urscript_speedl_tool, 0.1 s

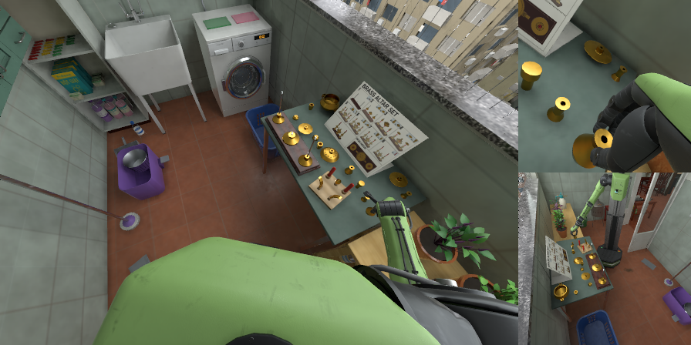R 514 750 217, 0 100 0, 90 0 45, 13, tips 15 33 124, 24 62 125, 6 61 125, -10 43 56. Base. Camera 884, 0 88 48, 100 0 0

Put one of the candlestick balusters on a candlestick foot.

speedl(in_tool([0.014, -0.006, -0.051, 0.00, 0.00, 0.09]), a=5)
rq_move(254)
set_thumb([0.000, 0.000, 0.000])
set_index([0.000, 0.000, 0.000])
set_middle([0.000, 0.000, 0.000])
set_ring([0.000, 0.000, 0.000])
set_base([0.000, 0.000, 0.00])
